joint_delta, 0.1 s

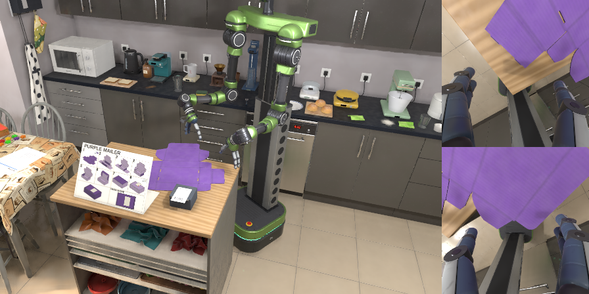R joints 11 -3 100 51 -103 89, 438 -181 113, 0 17 -98, 0 -98 -17, 126, tips 0 -75 146, 12 74 147, -12 74 147. L joints 10 -2 100 50 -103 89, 442 179 112, 0 -17 -99, 0 -99 17, 126, tips 0 75 145, 12 -74 147, -12 -74 147. Torso joints 827. Base. Camera 1623 1448 1249, -56 -64 -52, -77 64 4

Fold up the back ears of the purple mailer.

R499501499500501500500i500500500m500500500 L500501498500500500500 B517439557
